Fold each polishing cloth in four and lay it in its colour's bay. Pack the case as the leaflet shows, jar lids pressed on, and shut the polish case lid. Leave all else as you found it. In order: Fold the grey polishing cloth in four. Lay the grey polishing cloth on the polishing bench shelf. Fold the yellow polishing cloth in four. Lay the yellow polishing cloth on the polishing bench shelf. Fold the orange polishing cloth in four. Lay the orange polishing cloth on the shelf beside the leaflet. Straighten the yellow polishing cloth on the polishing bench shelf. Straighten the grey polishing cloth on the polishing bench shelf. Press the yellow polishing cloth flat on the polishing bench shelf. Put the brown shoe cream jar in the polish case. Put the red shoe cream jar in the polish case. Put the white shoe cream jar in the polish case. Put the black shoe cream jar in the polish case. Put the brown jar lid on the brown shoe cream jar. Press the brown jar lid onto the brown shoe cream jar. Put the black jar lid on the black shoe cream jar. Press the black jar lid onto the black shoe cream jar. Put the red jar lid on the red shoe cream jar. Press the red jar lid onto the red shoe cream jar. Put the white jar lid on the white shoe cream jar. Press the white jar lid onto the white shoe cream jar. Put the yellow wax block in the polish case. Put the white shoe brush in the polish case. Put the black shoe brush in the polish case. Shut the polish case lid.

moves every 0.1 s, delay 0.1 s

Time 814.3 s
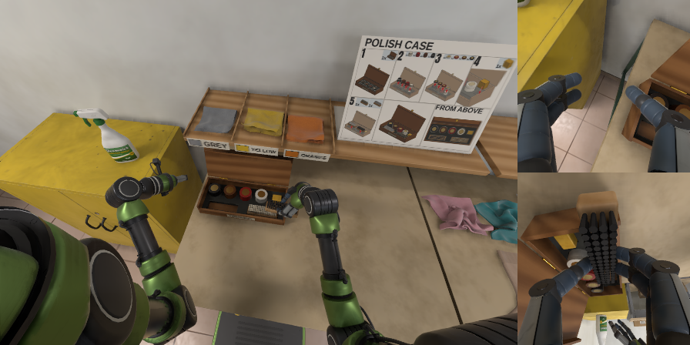C554 R525677340457590511476500403024t500479645i512520646m488520646e557657237 L417664363487574566598500520056t500537645i512464647m488464647e446657254

R456499507501495500500
R455500506500496500500
R455499507500496500500
R455501507
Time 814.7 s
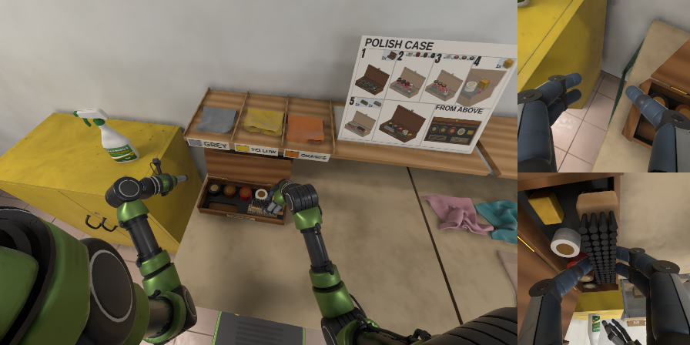C554 R509678343456589508482500402024t500479645i512520646m488520646e555657243 L417664363487574566598500520056t500537645i512464647m488464647e446657254

R456501509
R456502509501499501500
R456502508501499501500
R457502507
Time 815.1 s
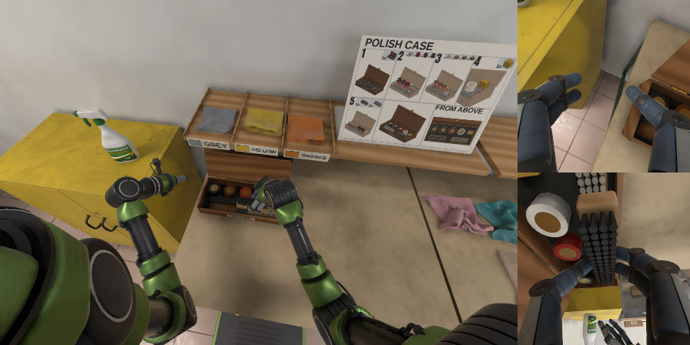C554 R494678346456589507484499401024t500479645i512520646m488520646e550655250 L417664363487574566598500520056t500537645i512464647m488464647e447657254

R457501506500499500500
R457502506500499500500
R457502507
R458504508
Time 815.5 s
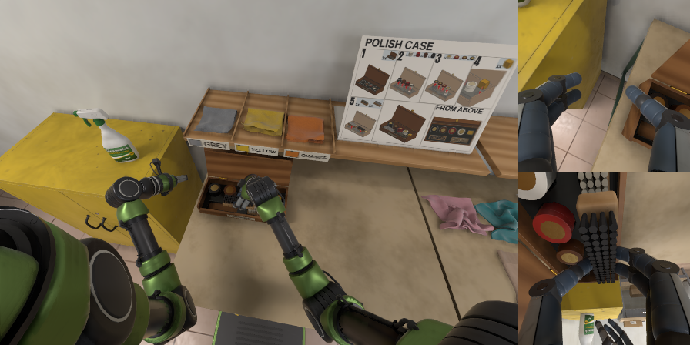C554 R480679349456589506485500401024t500479645i512520646m488520646e545653256 L417664363487574566598500520056t500537645i512464647m488464647e447657254

R460506507
R467508506
R476509504
R487510502
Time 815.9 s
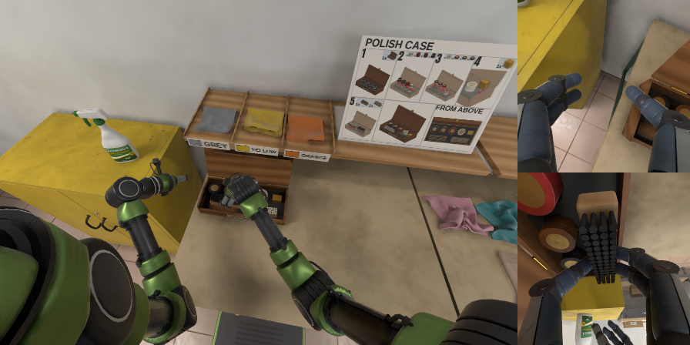C554 R467681351456589506486500401024t500479645i512520646m488520646e538651261 L417664363487574566598500520056t500537645i512464647m488464647e447657254

R494511501
R499511500
R501511499
R501511499
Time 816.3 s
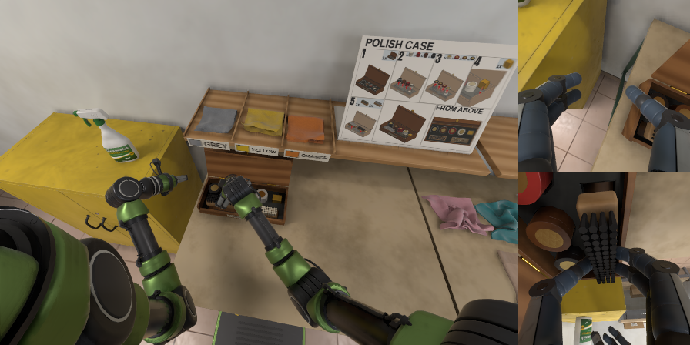C554 R463685352456589506486500401024t500479645i512520646m488520646e536650263 L418664363487574566598500520056t500537645i512464647m488464647e447657253

R501511498
hold
hold
R501501499
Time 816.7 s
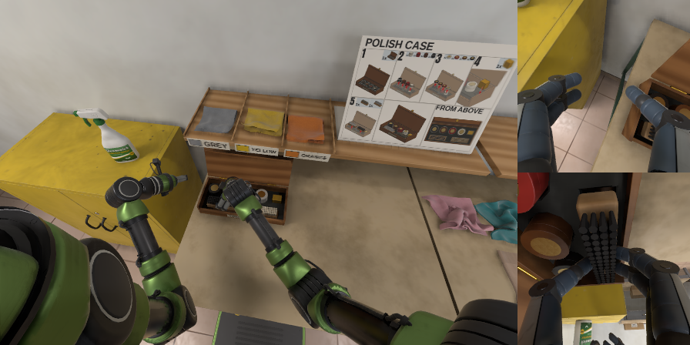C554 R463689352456589506486500401024t500479645i512520646m488520646e537650262 L417664363487574566598500520056t500537645i512464647m488464647e447657254

hold
hold
hold
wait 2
R500500499
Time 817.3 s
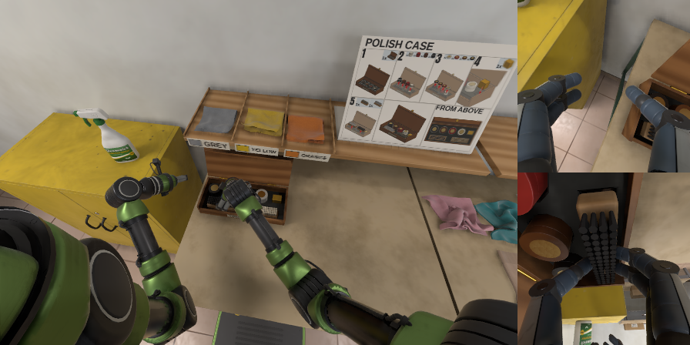C554 R464689352456589506486500401024t500479645i512520646m488520646e537650262 L417664363487574566598500520056t500537645i512464647m488464647e447657254

hold
R499501499
hold
R499501498
hold
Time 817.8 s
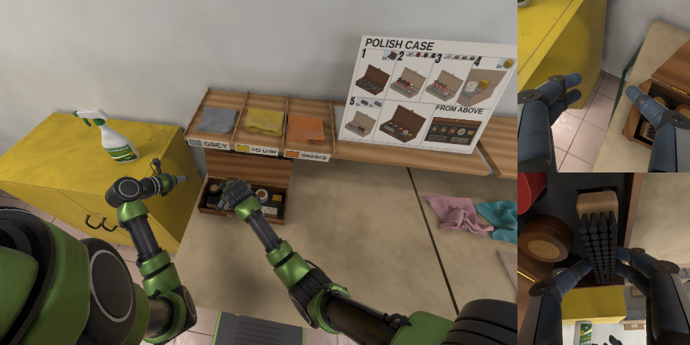C554 R463690352456589506486500401024t500479645i512520646m488520646e537650262 L417664363487574566598500520056t500537645i512464647m488464647e447657254

R500501498
R500501498
R501502499
R501502499
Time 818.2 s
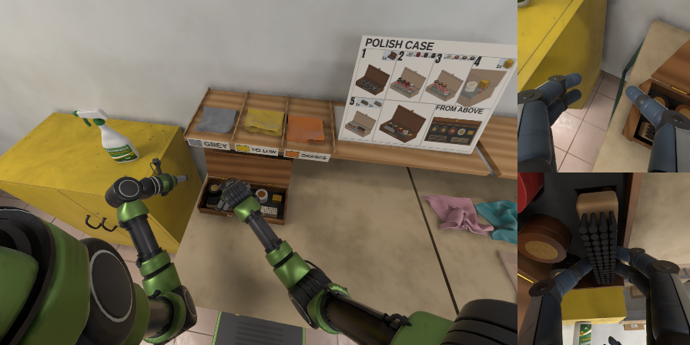C554 R463690352456589506486500401024t500479645i512520646m488520646e537650262 L417664363487574566598500520056t500537645i512464647m488464647e447657254

R501502499
R501502499
R501502499
R501502499
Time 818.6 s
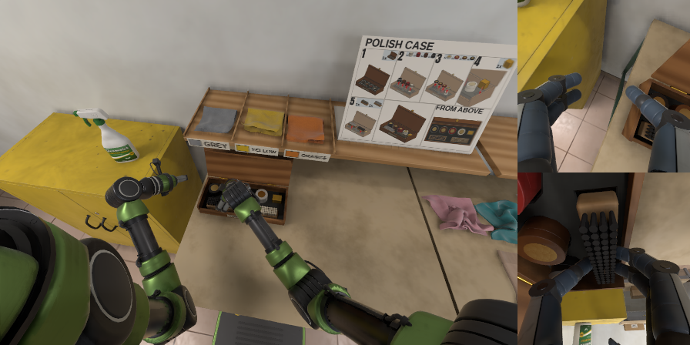C554 R463691352456589506486500401024t500479645i512520646m488520646e537650262 L417664363487574566598500520056t500537645i512464647m488464647e447657254

R501502499
R501503499
R501503499
R501503499
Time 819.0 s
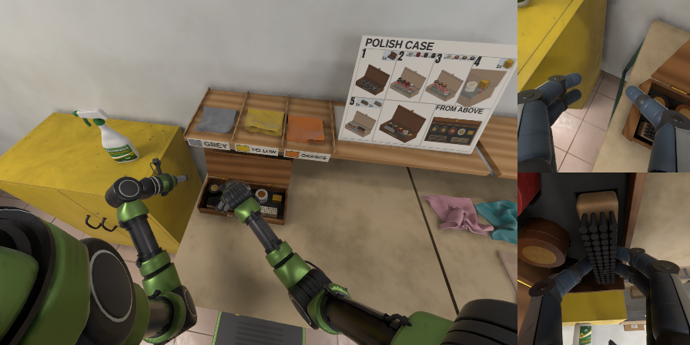C554 R463692352456589506486500401024t500479645i512520646m488520646e537650262 L417664363487574566598500520056t500537645i512464647m488464647e447657254

R501502499
R501501499
hold
hold
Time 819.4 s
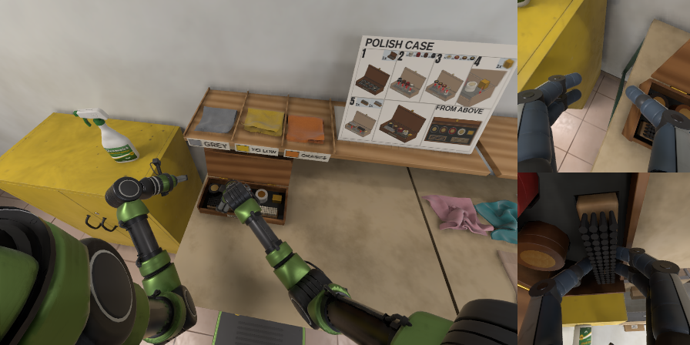C554 R463694352456589506486500401024t500479645i512520646m488520646e537650262 L417664363487574566598500520056t500537645i512464647m488464647e447657254

hold
Rt500506498i500495498m500495498
Rt500501500i500499500m500499500
Rt500498500i500502500m500502500
Rt500497500i500503500m500503500
Rt500497500i500504500m500503500
hold
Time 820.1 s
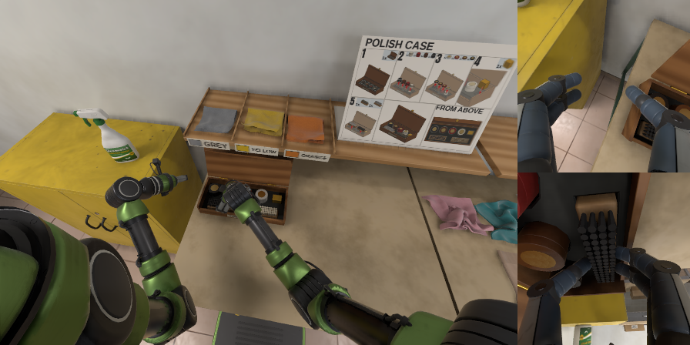C554 R463694352456589506486500401029t500476646i512521646m488522646e537650262 L417664363487574566598500520056t500537645i512464647m488464647e447657253

hold
Ri500504501m500501500
Ri500505501
hold
R500498499i500506501
hold
Ri500506501
Ri500506501
R501499498
Ri500507501
hold
R500495498 Lt500495500i500505500m500505500
R500488498i500508501
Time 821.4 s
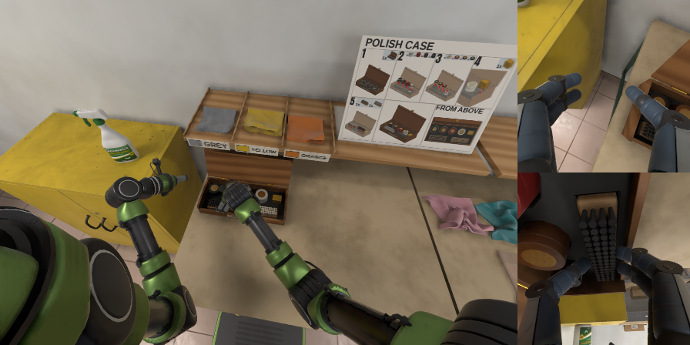C554 R463693352456589506486500401032t500474646i512523646m488524647e537650262 L417664363487574566598500520056t500537645i512464647m488464647e447657253

R500482498 Lt500495500m500505500
R501479498i500503501 Lm500502500
R506479497500500501500i500497500 Lt500494499i500505499m500505499
R514480494i500495500m500501500 Lt500499500i500501500m500501500
